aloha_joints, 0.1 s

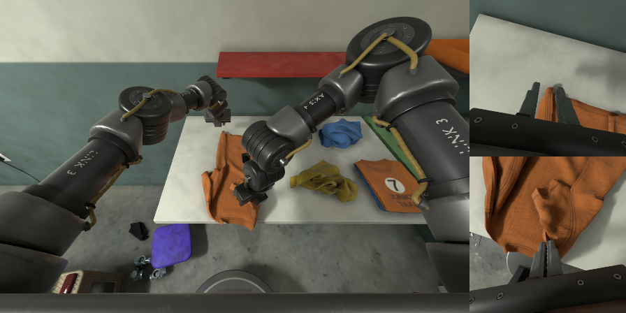R joints 107 2 -118 128 -59 -14 -1, 394 -45 877, 17 10 -98, 52 -85 0, 2. L joints 90 -5 -114 36 -51 -6 -43, 795 72 883, 57 0 -82, 1 -100 0, 28. Torso joints 700. Base. Head 0 49. Camera 129 -1 1393, 66 0 -75, 0 -100 0
[1.562, -0.089, -1.983, 0.635, -0.891, -0.113, -0.750, 0.25, 1.864, 0.043, -2.055, 2.226, -1.023, -0.238, -0.016, 0.02, 0.700, 0.000, 0.000, 0.000, -0.002, 0.850]

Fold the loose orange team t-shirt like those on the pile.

[1.562, -0.091, -1.984, 0.631, -0.891, -0.112, -0.751, 0.25, 1.872, 0.059, -2.035, 2.256, -1.010, -0.223, -0.142, 0.01, 0.700, 0.000, 0.000, 0.000, -0.002, 0.850]
